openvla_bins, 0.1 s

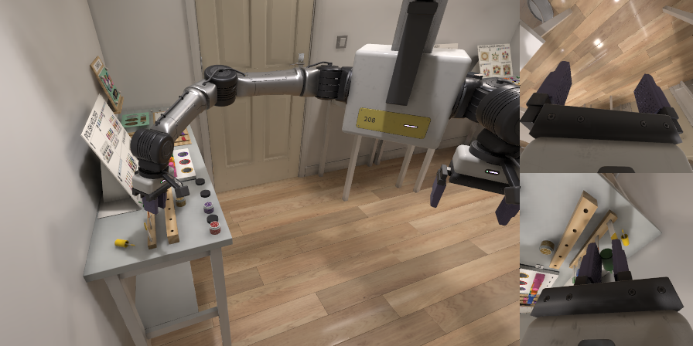R -277 85 723, -16 85 50, -38 41 -83, 19. L 381 59 500, 0 84 53, -89 -25 39, 94. Base. Camera 601, 0 -85 -53

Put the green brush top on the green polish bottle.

126 122 134 128 106 112 30 128 128 128 128 128 128 255 128 128 128
